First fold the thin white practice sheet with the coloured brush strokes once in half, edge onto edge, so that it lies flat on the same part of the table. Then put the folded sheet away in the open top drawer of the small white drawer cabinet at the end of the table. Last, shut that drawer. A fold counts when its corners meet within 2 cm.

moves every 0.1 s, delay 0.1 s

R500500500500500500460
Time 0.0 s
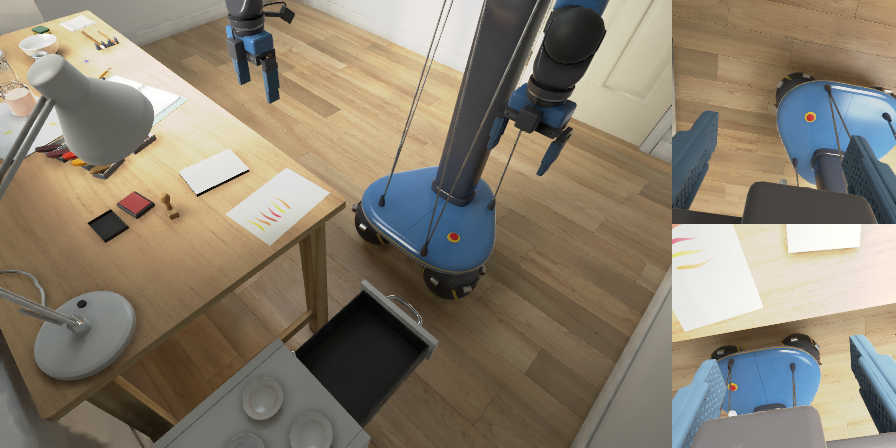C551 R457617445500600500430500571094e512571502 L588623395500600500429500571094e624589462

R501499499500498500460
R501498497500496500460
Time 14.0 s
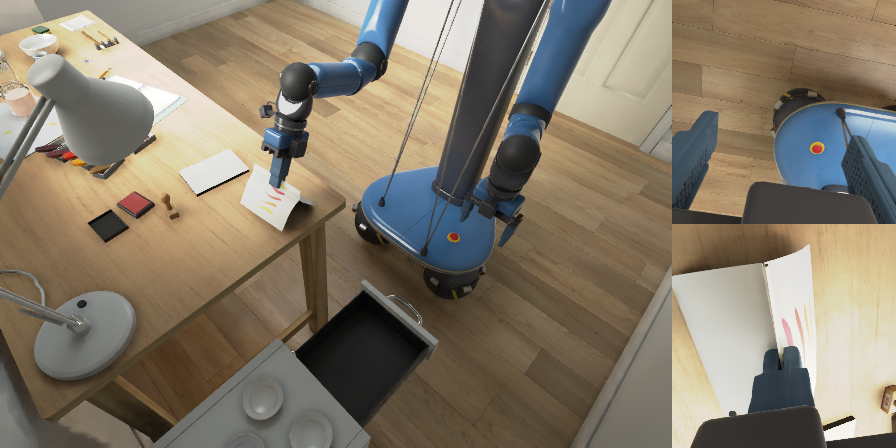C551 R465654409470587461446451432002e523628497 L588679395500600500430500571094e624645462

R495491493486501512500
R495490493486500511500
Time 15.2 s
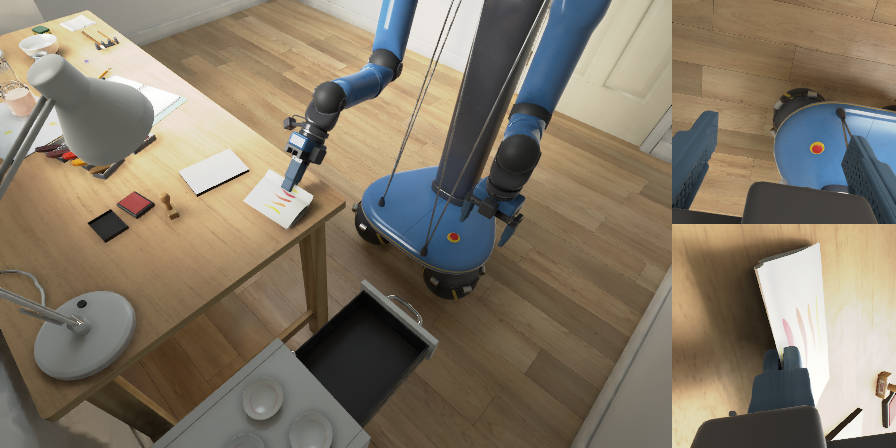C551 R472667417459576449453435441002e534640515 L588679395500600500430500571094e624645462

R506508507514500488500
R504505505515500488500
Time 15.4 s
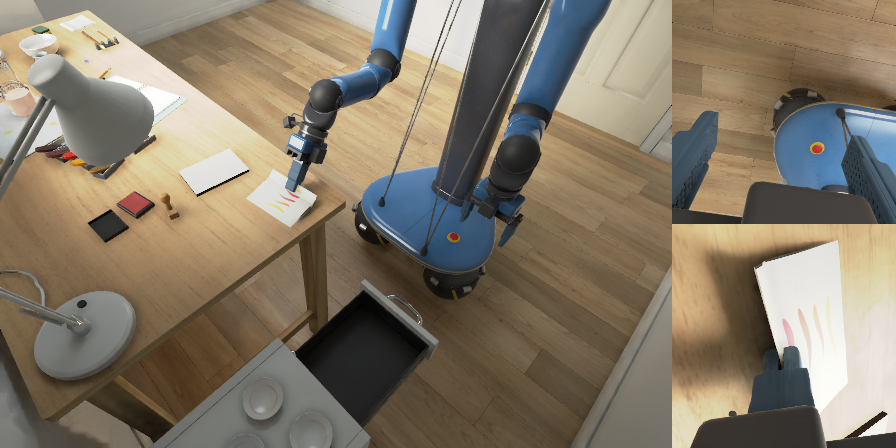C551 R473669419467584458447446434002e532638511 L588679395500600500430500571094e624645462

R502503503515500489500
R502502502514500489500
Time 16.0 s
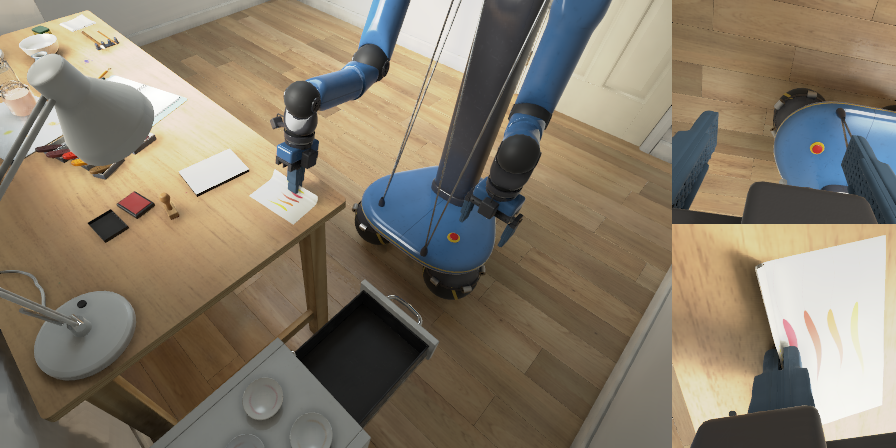C551 R475671421491599489438485423002e521627495 L588679395500600500430500571094e624645462

R501501502510500492500
R501501501507500495500
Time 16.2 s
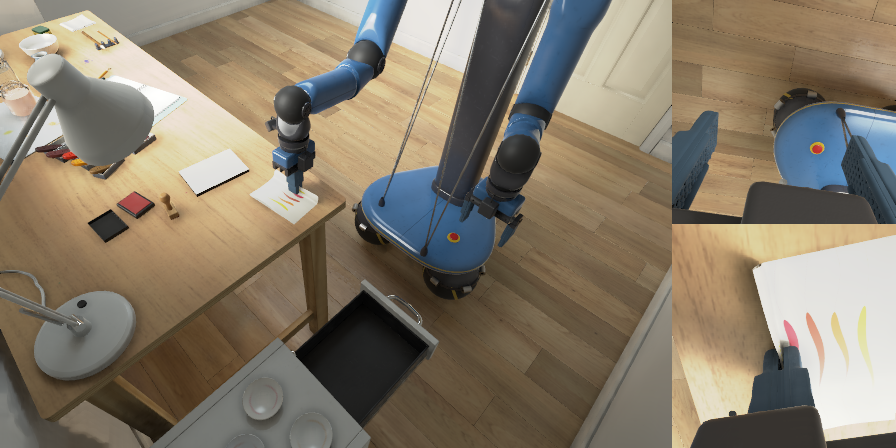C551 R475671421497600497438496422002e518622491 L588679395500600500430500571094e624645462

R501500501504500497500
hold
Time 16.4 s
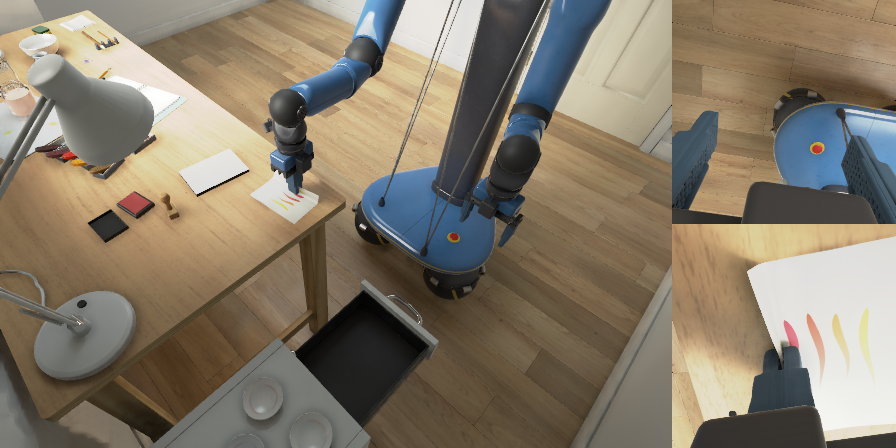C551 R475671421500600500438500422002e517621489 L588679395500600500430500571094e624645462

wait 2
R500501500500500500536
hold
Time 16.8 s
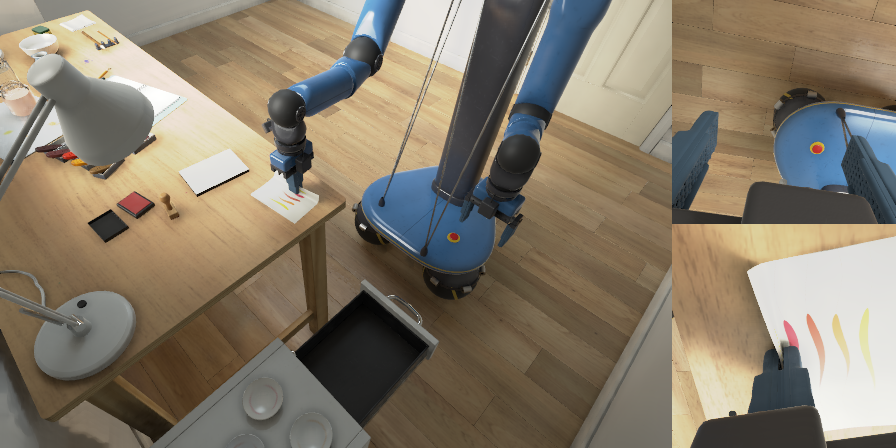C551 R475671421500600500438500422002e517620489 L588679395500600500430500571094e624645462

hold
hold
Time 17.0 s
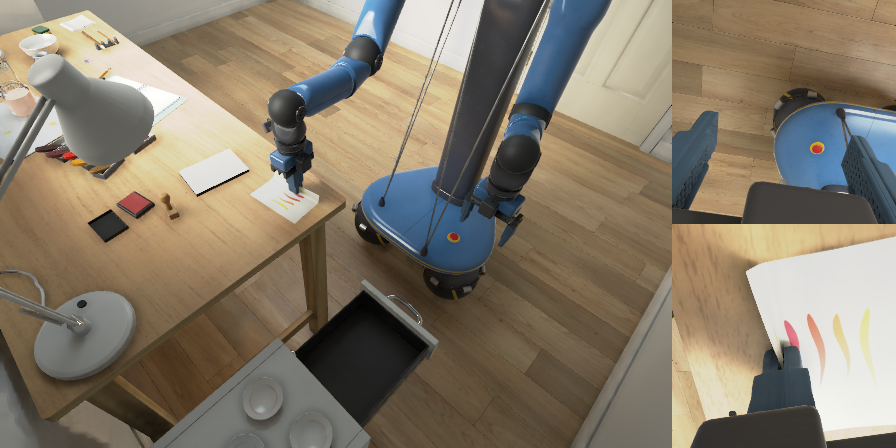C551 R475671421500600500438500422016e517620489 L588679396500600500430500571094e624645462

hold
hold
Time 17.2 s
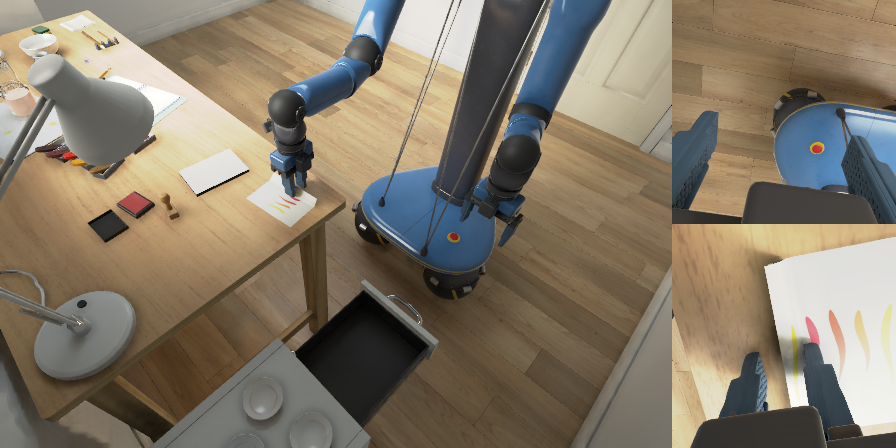C551 R475671421500600500438500422038e517620489 L588679396500600500430500571094e624645462

R500499500
R500493500
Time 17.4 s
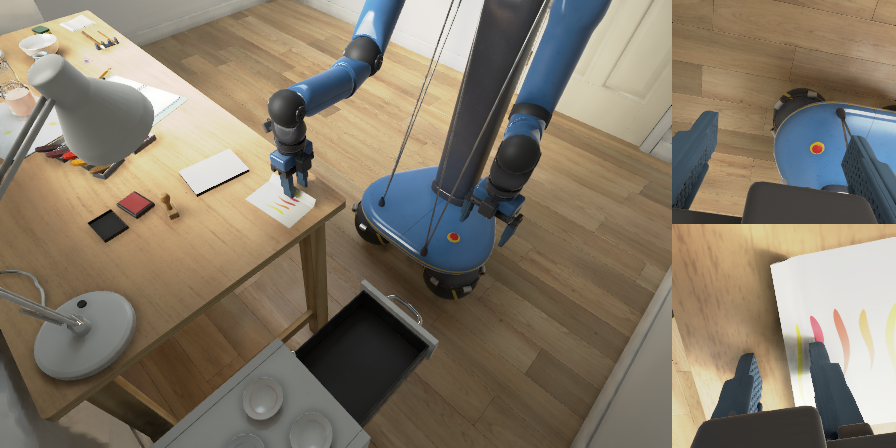C551 R475671422500600500438500422038e517621489 L588679395500600500430500571094e624645462

R500485500
R500474500
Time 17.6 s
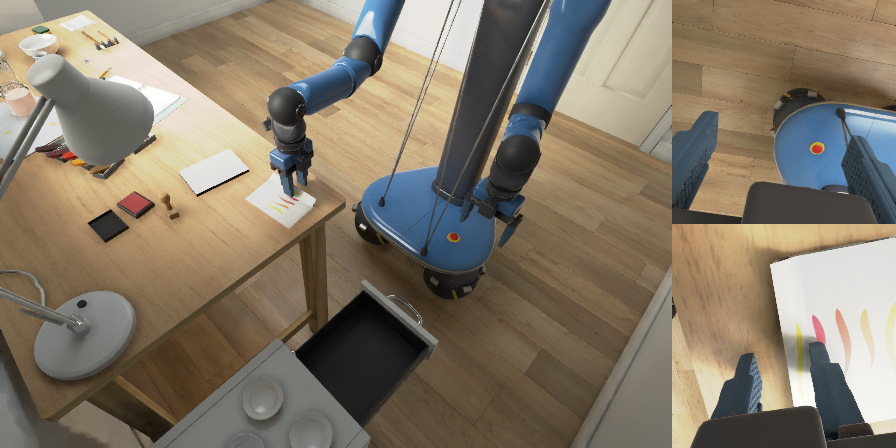C551 R475668421500600500438500422038e517620489 L588679395500600500430500571094e624645462

R500467500
R500471500
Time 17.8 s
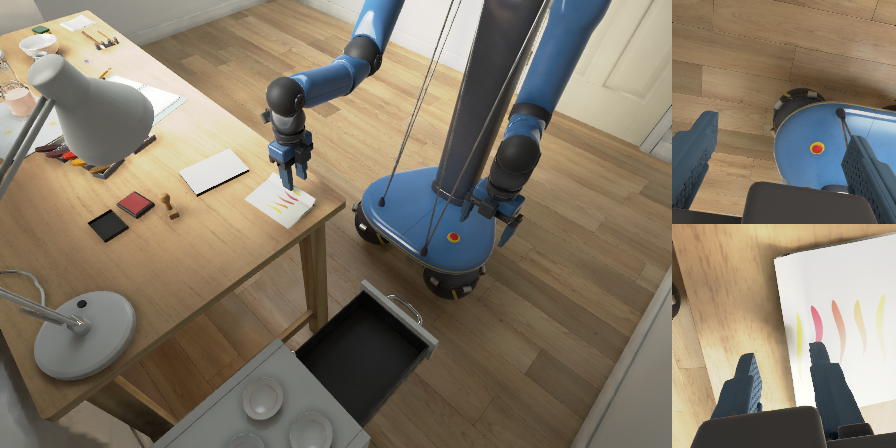C551 R475661421500600500438500422038e516619488 L588679395500600500430500571094e624645462

R500480500500500500500
R500490500
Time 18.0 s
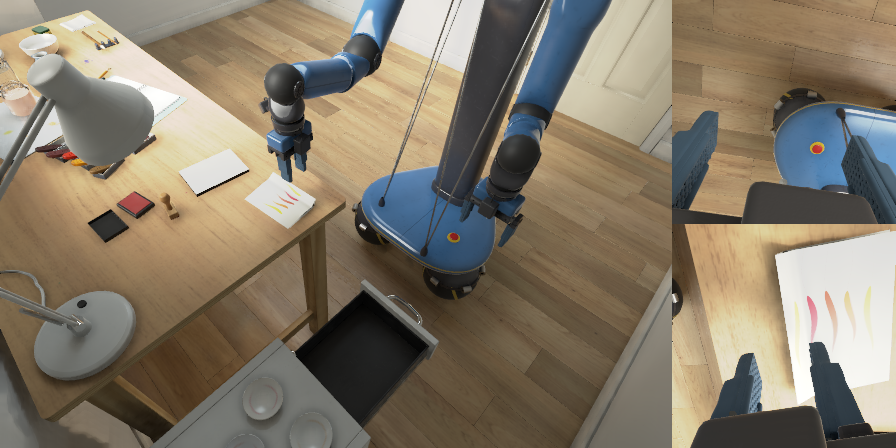C551 R475656421500600500438500422038e516618487 L588679395500600500430500571094e624645462

R500497500
hold
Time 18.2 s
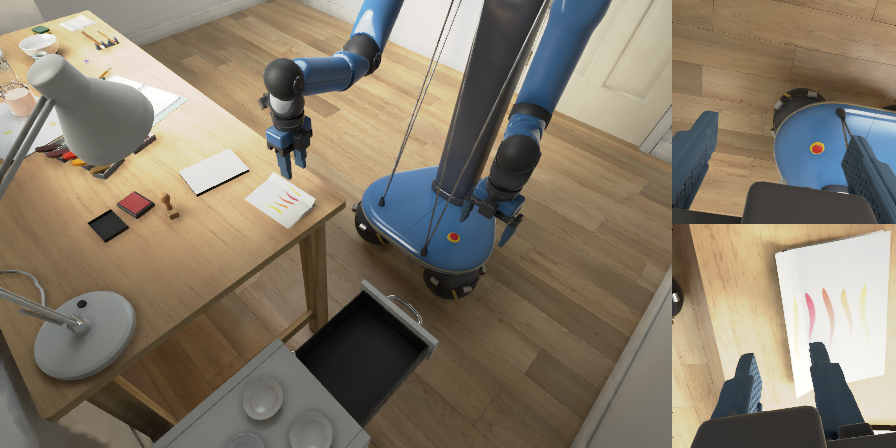C551 R475655421500600500438500422038e516618487 L588679395500600500430500571094e624645462

R500500500
R500500501 L500499500500500500460
R501500505498501501500 L495498501498502501460
R503500512495501503500 L488496502497505502460
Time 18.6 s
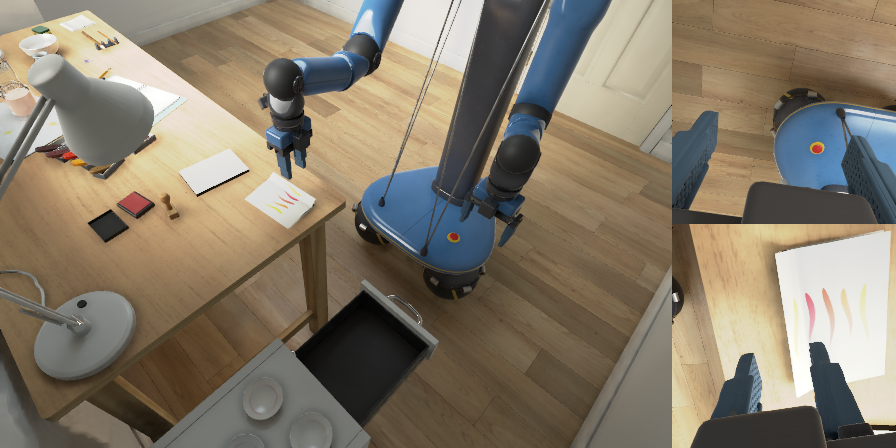C551 R475655422500600500438500422038e516619488 L588678395500600500430500571093e624645462

R506499523492502506500 L478493505496508503460
R508499532491504507500 L468489507494511504466
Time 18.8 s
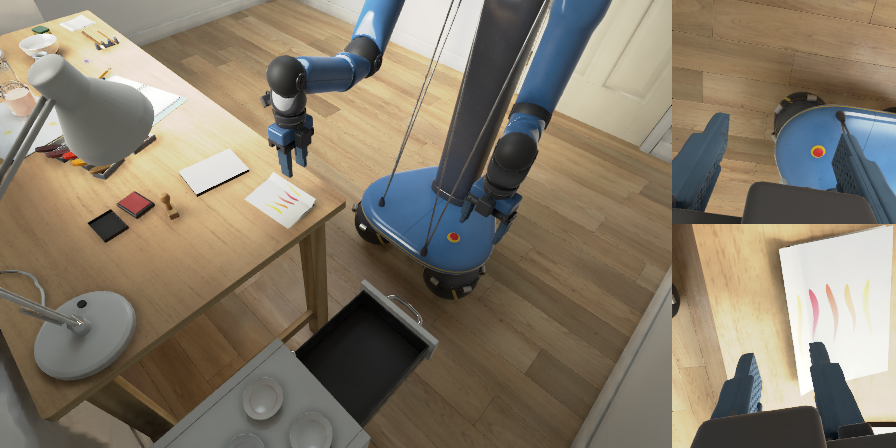C551 R476655425496600495437494423038e520625494 L584678396498600497433501574064e624645462

R510500540491505507500 L461487508495514503500
R512500545491505507500 L457486509496516503500
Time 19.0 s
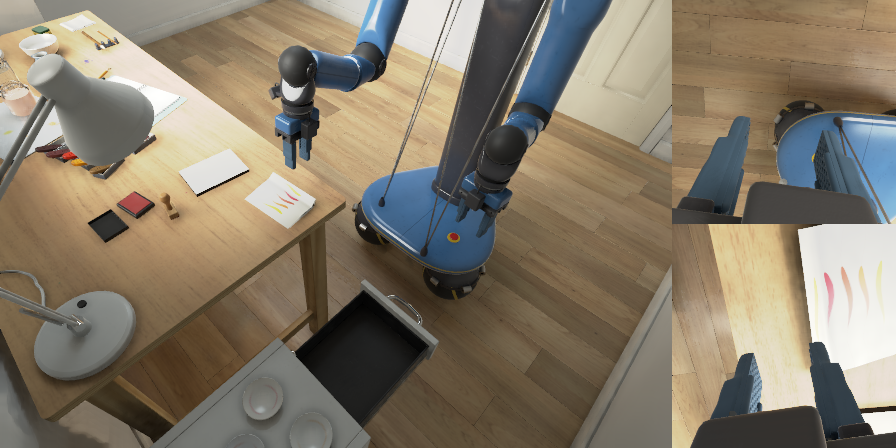C551 R478655433490599488435484426038e525633504 L576675398495600493441503580038e622645461

R512500547493505506500 L455486510497517503500
R512500548495505505500 L455485510497517503500
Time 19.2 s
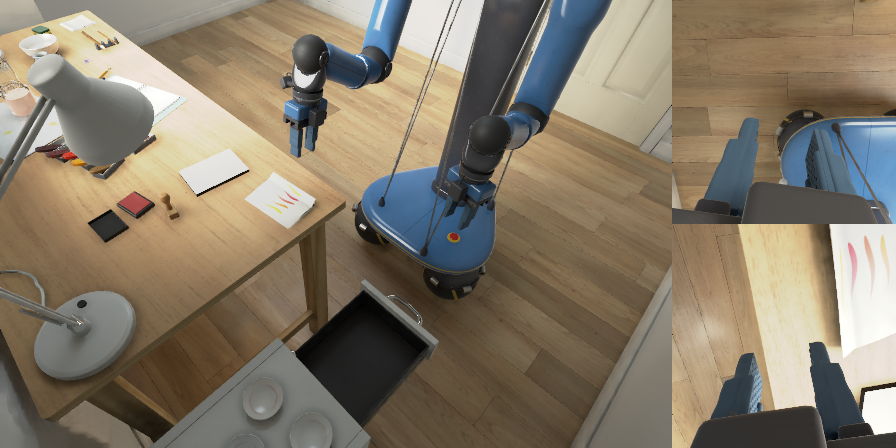C551 R481655444485597481433476430038e530639514 L566672400492599490451504587038e619645459

R513500548495505504500 L454485510497516503500
R513500548495506504500 L454486510497516503500
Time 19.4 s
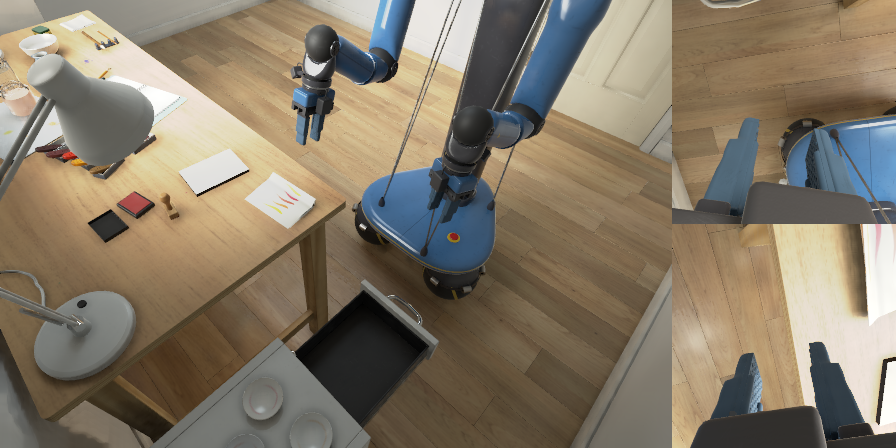C551 R484655454480596478432470433038e536642524 L556669402489599489463506593038e615644456

R513500548494506505500 L454485511497517503500
R512499547494505506500 L454485511497517502500
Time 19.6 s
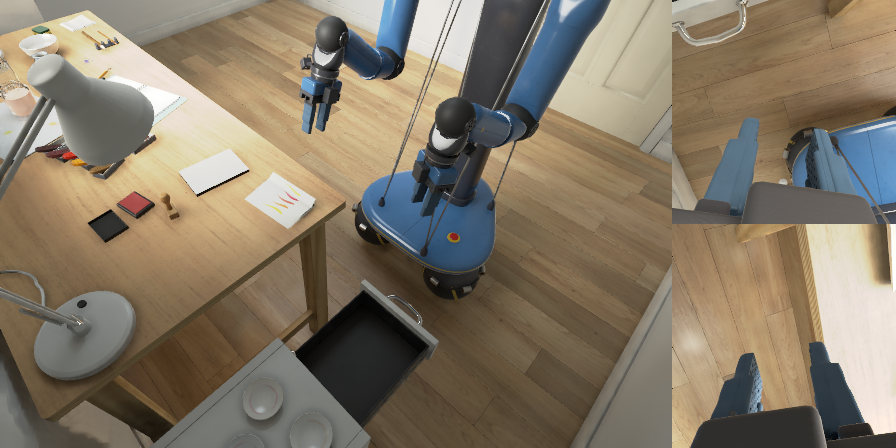C551 R486655465476594474430465438038e544645535 L545665404486598489475508597038e609643454

R512499545493505506500 L454486511498517501500
R511500542493505506500 L454487511499517499500
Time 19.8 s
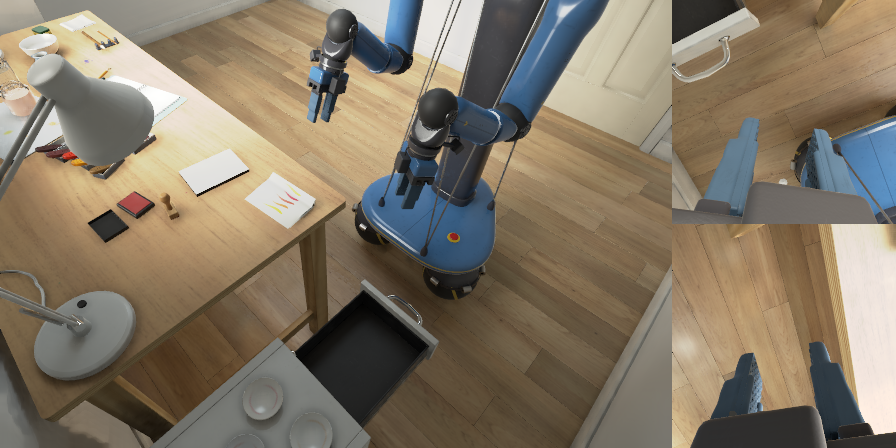C551 R489654475471591470429458443038e553645546 L535662407483598488488510599038e602641451

R508499532495503505500 L455490511500517498500
R505499520497502503500 L456494511501517497500
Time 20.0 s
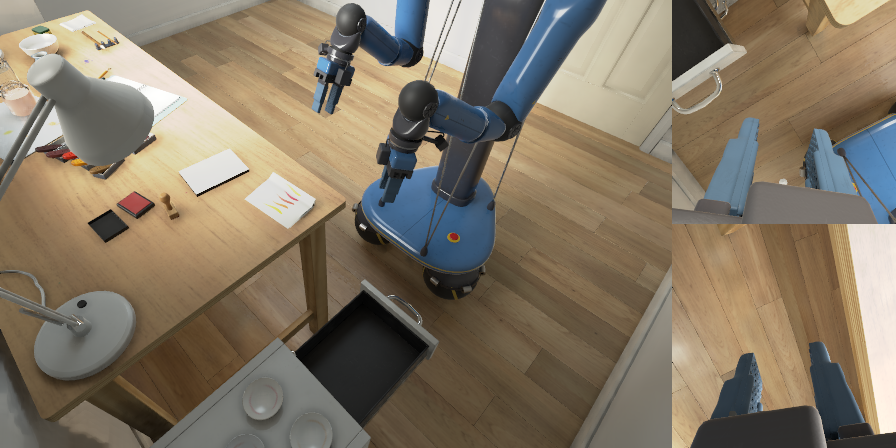C551 R492654485466588467429453448038e562644553 L524660409483598490502510599038e594638449

R502500509 L457497511501516495500
L458498511501516494500
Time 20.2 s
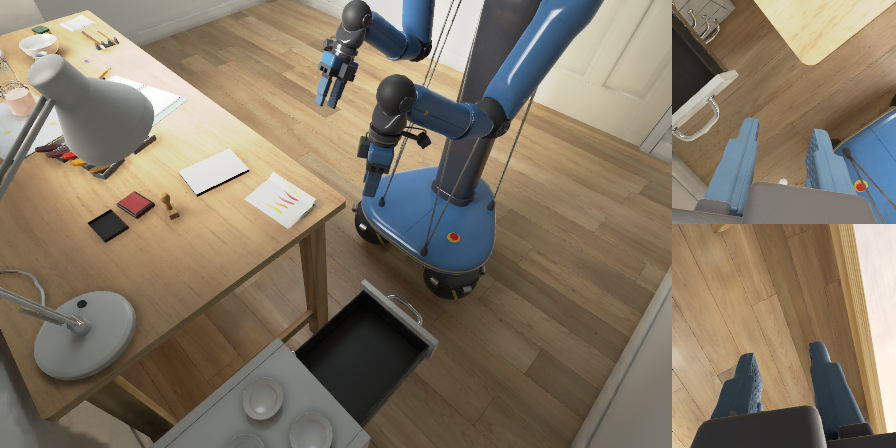C551 R492654488464587465429450450038e564643556 L515659412485599493515509598038e586634447

L459499511501516494500
L459499511502516494500
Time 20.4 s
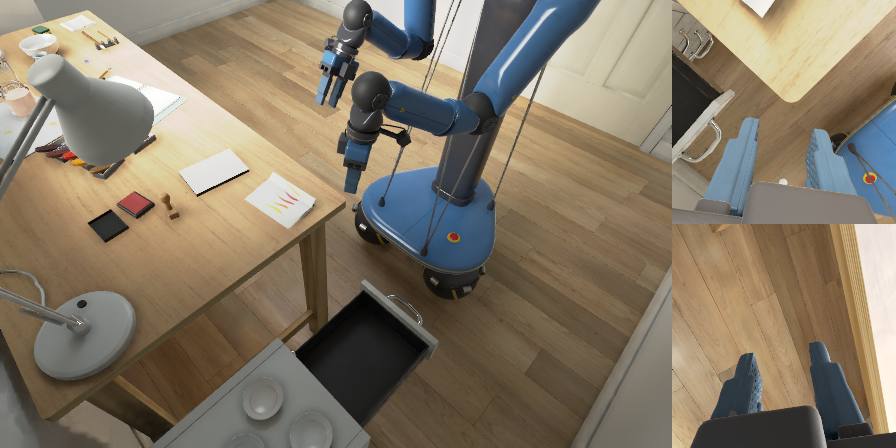C551 R492654488464587466429450450038e564643556 L505658414490599495528507596038e577628445

L459498511502516494500
L459498511501516495500
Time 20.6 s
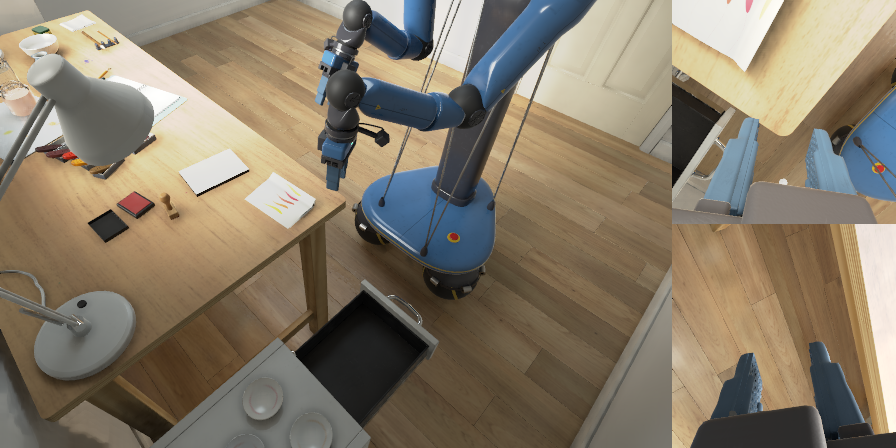C551 R492654488464587466429450450038e564643556 L496658416495600498540504592038e568621444

L460498510501515497500
L462498509501514498500
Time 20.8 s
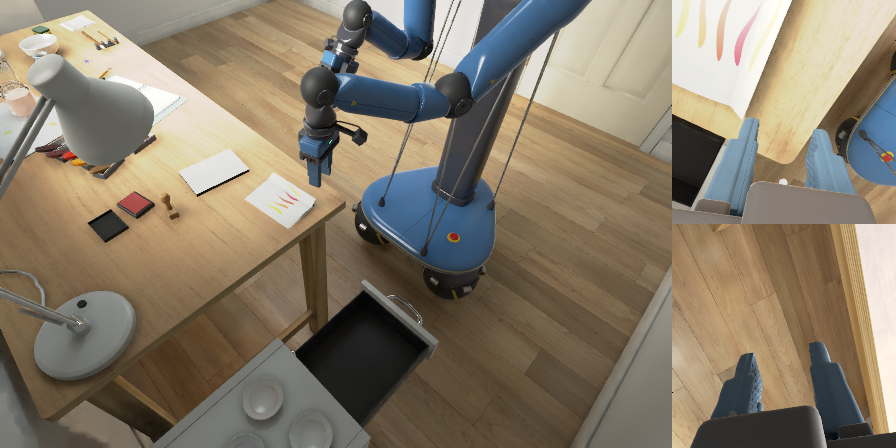C551 R492654488464587466429450449038e564643556 L487658419499600499551501586038e560613444

L470499507500511499500
L481499504500507500500
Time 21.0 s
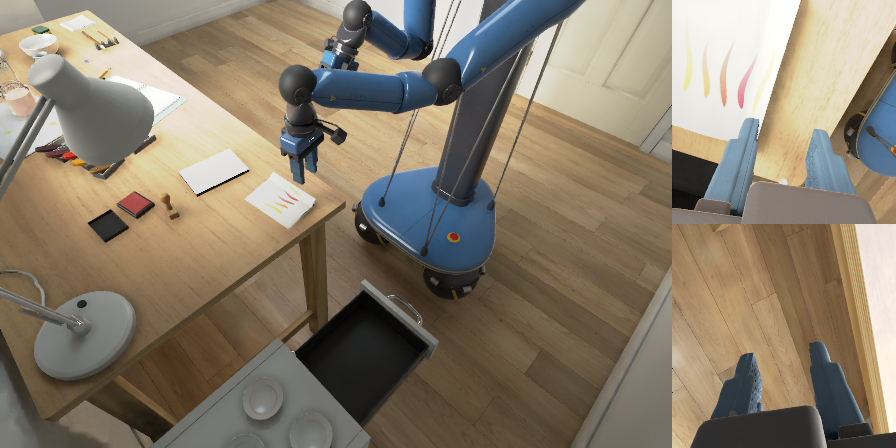C551 R492654488464587466429450449038e564643556 L478658421501600500560500580038e553605444

L491499502500504501500
hold
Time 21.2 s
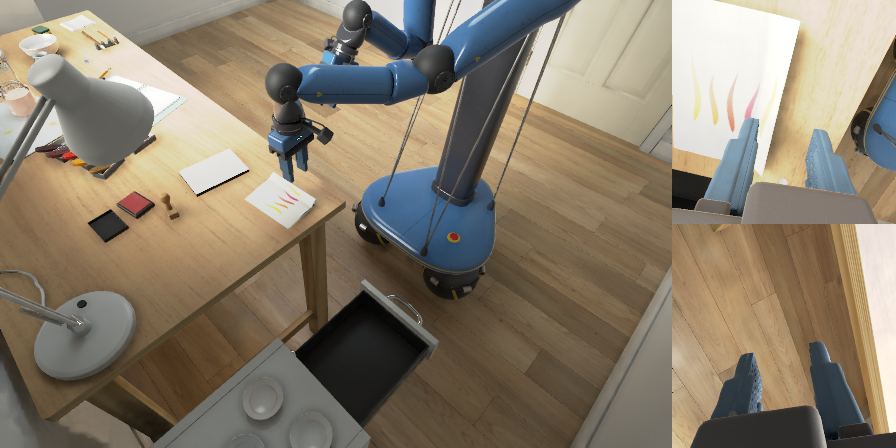C551 R492654488464587466429450449038e564643556 L475658422501600500563499577038e551602444

hold
hold
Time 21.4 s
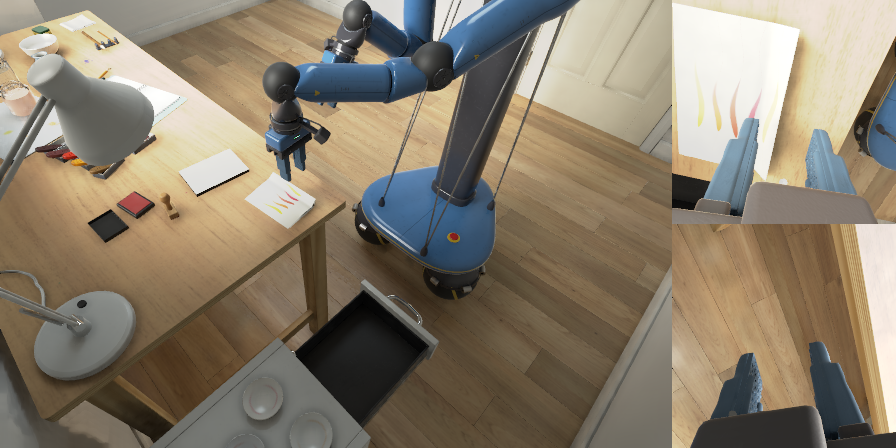C551 R492654488464587466429450449038e564643555 L475658422500600500564500577038e551602444

L500506500
L500513500
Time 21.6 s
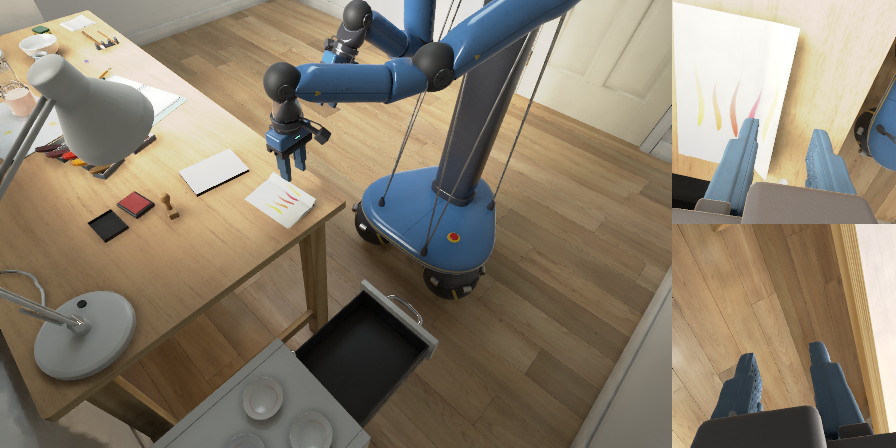C551 R492654488464587466429450449038e564643555 L475658422500600500564500577038e552603444

L500521500
L500525500
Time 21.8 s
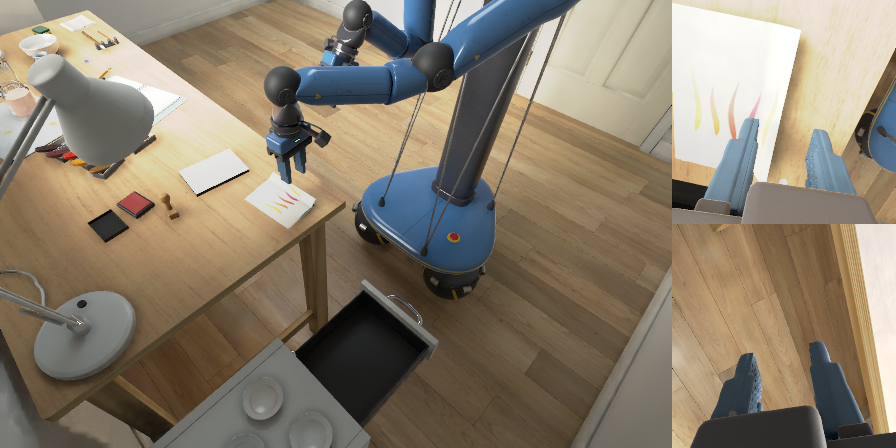C551 R492654488464587466429450449038e564643555 L475662422500600500564500577038e552602444

L500522500
L500515500
